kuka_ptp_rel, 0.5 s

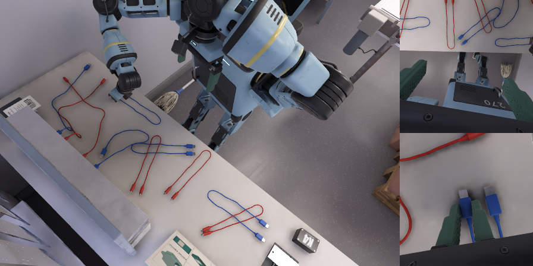R joints 99 40 -116 115 -121 92 -27, 409 -277 18, 16 -47 -87, -95 -32 0, 17. L joints 158 29 -98 92 -41 107 -114, 341 133 520, 0 0 -100, 0 -100 0, 110. Torso joints 490. Base. Camera 685 452 1008, -42 -30 -86, -76 63 15

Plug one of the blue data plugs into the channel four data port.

R: PTP_REL {A1 2.48, A2 0.97, A3 0.74, A4 2.77, A5 0.85, A6 1.22, A7 -2.50}
R: GRIP(0.2)
L: PTP_REL {A1 0.02, A2 0.03, A3 0.01, A4 0.05, A5 0.02, A6 -0.01, A7 0.03}
